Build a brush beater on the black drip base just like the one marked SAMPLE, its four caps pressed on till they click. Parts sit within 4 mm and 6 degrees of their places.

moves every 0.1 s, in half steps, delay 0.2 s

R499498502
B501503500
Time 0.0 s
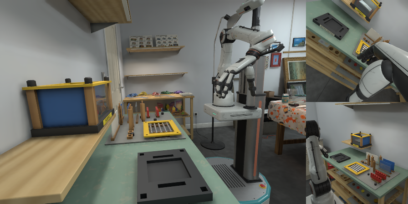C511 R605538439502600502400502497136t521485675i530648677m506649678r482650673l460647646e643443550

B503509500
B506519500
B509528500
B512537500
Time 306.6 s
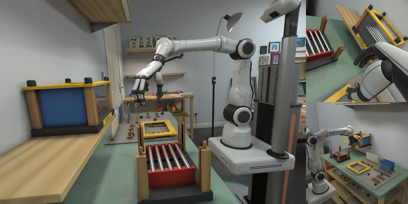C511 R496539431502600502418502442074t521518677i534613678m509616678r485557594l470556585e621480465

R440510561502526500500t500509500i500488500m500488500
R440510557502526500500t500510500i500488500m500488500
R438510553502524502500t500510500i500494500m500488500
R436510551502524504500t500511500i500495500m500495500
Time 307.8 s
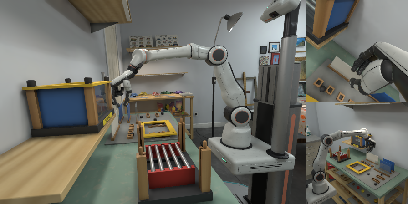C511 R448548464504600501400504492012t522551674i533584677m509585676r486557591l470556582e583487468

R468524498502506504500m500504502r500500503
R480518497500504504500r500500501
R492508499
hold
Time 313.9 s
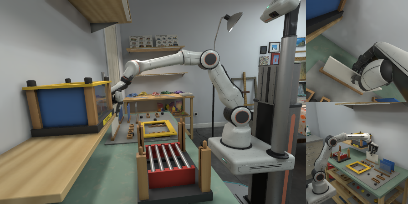C511 R440560464502600501400502498000t521556676i533576678m508576678r486560579l469559572e577490468

R502484500
hold
hold
hold
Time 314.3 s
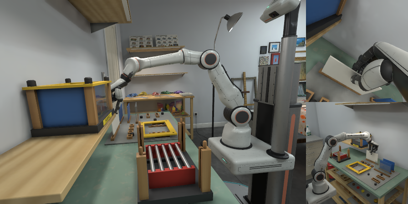C511 R440558464502600501400502498000t521556676i533576678m508576678r486560579l469559572e577490468

R514494501
R530488502
R546476505
R559470506
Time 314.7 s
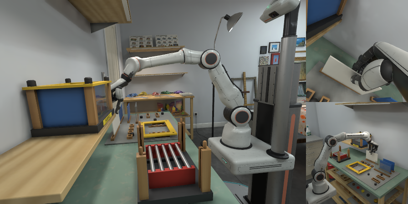C511 R443557464502600501400502498000t521556676i533576678m508576678r486560579l469559572e580489468

R566460503
R570454499t501517494r500501500
R570450495500498500500
R568448493
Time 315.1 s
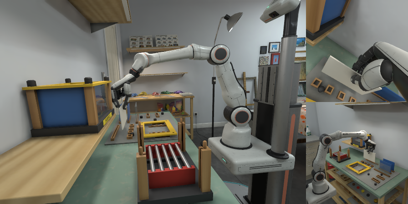C511 R454550465501600501400502498000t521556676i533576678m508576678r486560579l469559572e590484467

R563444487500496498500
R559440482500496498500
R550438470500498500500
R541436461500498500500
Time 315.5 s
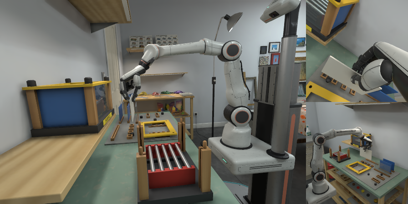C511 R468539463500600501400500496000t521556676i533576678m508576678r486561580l469559572e604481466

R530442448
R523448438498498500500
R519454432
R519458428498498500500
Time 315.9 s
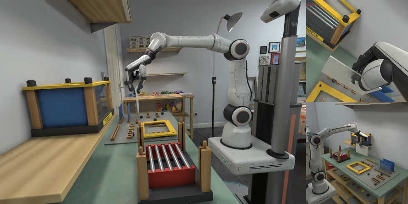C511 R477526452499600501400499495000t521556676i533576678m508576678r486561580l469559572e614480465

R514466425498498500500
R514472423498498500500
R510482421
R508492419
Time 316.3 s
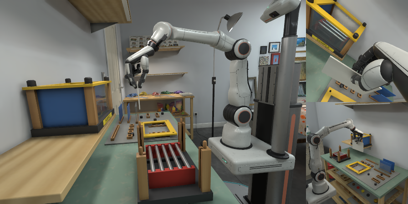C511 R480518435498600501400498494000t521556676i533576678m508576678r486561580l469559572e615480464

R508498417
R508500419
R508500419
R508498419
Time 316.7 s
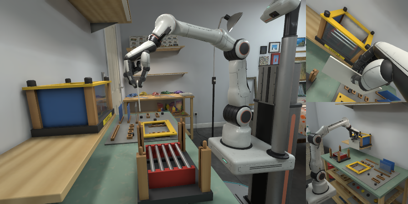C511 R481518417498600501400498494000t521556676i533576678m508576678r486561580l469559572e612480462

R508498419
R508496421
R508498419
R508500419
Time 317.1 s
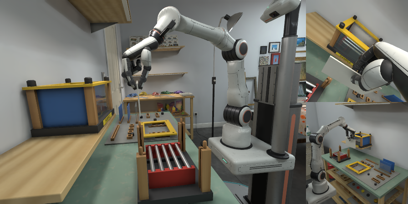C511 R483517401498600501400498494000t521556676i533576678m508576678r486561580l469559572e608480460

R508500419
R508500421
R506502421
R506504423
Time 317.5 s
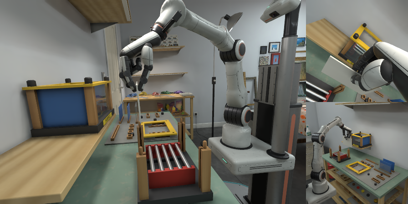C511 R484518383498600501400498494000t521556676i533576678m508576678r486561580l469559572e602482454

R505510433
R504516450
R504520470
R503520486t500517494
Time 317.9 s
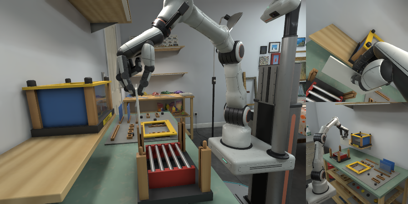C511 R485521366498600501400499494000t521556676i533576678m508576678r486561580l469559572e595485444

R504510496
R504500502498500502500
hold
hold
